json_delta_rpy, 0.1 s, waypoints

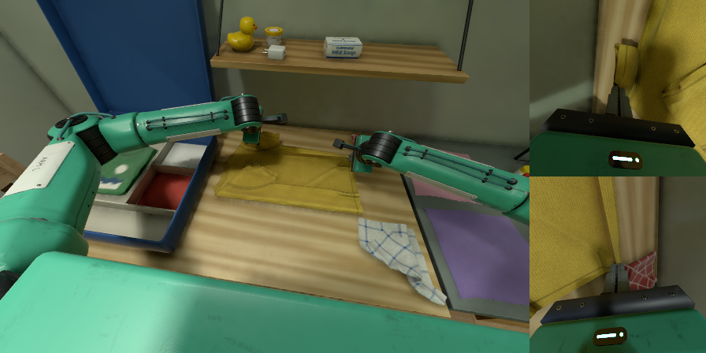R 660 -225 51, 62 0 -78, 78 0 62, 2. L 679 123 107, 62 0 -78, -78 -1 -62, 2. Base. Head 9 52. Camera 130 11 561, 61 9 -79, 15 -99 0

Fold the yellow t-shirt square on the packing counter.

{"right": {"position": {"x": -13.5, "y": -0.1, "z": 1.7}, "rotation": {"roll": -0.1, "pitch": -2.5, "yaw": 0.0}, "grip": 0.00}, "left": {"position": {"x": -45.1, "y": 0.3, "z": 2.2}, "rotation": {"roll": 0.3, "pitch": -3.2, "yaw": -0.1}, "grip": 0.00}, "base": {"forward": -0.3, "left": 0.0, "turn_left": 0.0}, "head": {"pan": -0.2, "tilt": 0.0}}
